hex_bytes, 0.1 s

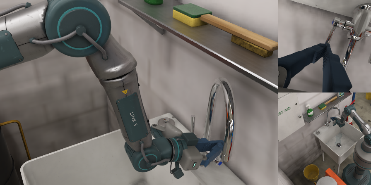R 230 585 613, 90 26 35, -36 0 93, 0. Camera 1576, 0 54 84, 100 0 0

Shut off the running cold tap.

802801806800800800FF0
